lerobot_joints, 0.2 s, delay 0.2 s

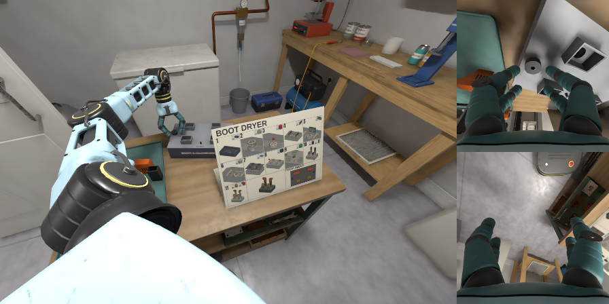R joints -11 131 25 119 -49 79 129, 382 -259 314, 0 0 -100, 0 100 0, 112, tips 19 -66 131, 19 66 131, -19 66 131, -19 -66 131. L joints 35 76 -29 55 -93 100 -51, 368 613 113, -11 -24 -96, 91 -41 0, 38, tips 19 27 131, 19 -27 131, -19 -27 131, -19 26 131. Torso joints 703. Base. Head 42 48. Camera 111 54 601, 49 45 -75, 67 -74 0
{"right_j1.pos": -10.6, "right_j2.pos": 131.5, "right_j3.pos": 25.4, "right_j4.pos": 119.3, "right_j5.pos": -49.2, "right_j6.pos": 79.1, "right_j7.pos": 128.8, "right_grip.pos": 100, "right_thumb_x.pos": 18.6, "right_thumb_y.pos": -65.8, "right_thumb_z.pos": 131.2, "right_index_x.pos": 18.6, "right_index_y.pos": 65.7, "right_index_z.pos": 131.2, "right_middle_x.pos": -18.6, "right_middle_y.pos": 65.7, "right_middle_z.pos": 131.2, "right_ring_x.pos": -18.6, "right_ring_y.pos": -65.7, "right_ring_z.pos": 131.2, "left_j1.pos": 34.7, "left_j2.pos": 76.4, "left_j3.pos": -29.4, "left_j4.pos": 54.7, "left_j5.pos": -93.3, "left_j6.pos": 100.5, "left_j7.pos": -51.3, "left_grip.pos": 34, "left_thumb_x.pos": 18.6, "left_thumb_y.pos": 26.9, "left_thumb_z.pos": 130.8, "left_index_x.pos": 18.6, "left_index_y.pos": -27.2, "left_index_z.pos": 131.1, "left_middle_x.pos": -18.6, "left_middle_y.pos": -26.7, "left_middle_z.pos": 131.1, "left_ring_x.pos": -18.6, "left_ring_y.pos": 26.3, "left_ring_z.pos": 130.6, "t1.pos": 702.6, "forward.pos": 0.0, "left.pos": 0.0, "turn_left.pos": 0.0, "pan.pos": 42.1, "tilt.pos": 48.1}

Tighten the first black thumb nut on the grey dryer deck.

{"right_j1.pos": -10.6, "right_j2.pos": 131.5, "right_j3.pos": 25.4, "right_j4.pos": 119.3, "right_j5.pos": -49.2, "right_j6.pos": 79.1, "right_j7.pos": 128.8, "right_grip.pos": 100, "right_thumb_x.pos": 18.6, "right_thumb_y.pos": -65.8, "right_thumb_z.pos": 131.2, "right_index_x.pos": 18.6, "right_index_y.pos": 65.7, "right_index_z.pos": 131.2, "right_middle_x.pos": -18.6, "right_middle_y.pos": 65.7, "right_middle_z.pos": 131.2, "right_ring_x.pos": -18.6, "right_ring_y.pos": -65.7, "right_ring_z.pos": 131.2, "left_j1.pos": 27.5, "left_j2.pos": 80.5, "left_j3.pos": -27.2, "left_j4.pos": 58.0, "left_j5.pos": -84.5, "left_j6.pos": 93.5, "left_j7.pos": -30.2, "left_grip.pos": 34, "left_thumb_x.pos": 18.7, "left_thumb_y.pos": 26.9, "left_thumb_z.pos": 130.9, "left_index_x.pos": 18.6, "left_index_y.pos": -27.1, "left_index_z.pos": 131.2, "left_middle_x.pos": -18.6, "left_middle_y.pos": -26.5, "left_middle_z.pos": 130.7, "left_ring_x.pos": -18.6, "left_ring_y.pos": 26.0, "left_ring_z.pos": 130.6, "t1.pos": 702.6, "forward.pos": -0.1, "left.pos": 0.0, "turn_left.pos": 0.0, "pan.pos": 42.0, "tilt.pos": 48.1}
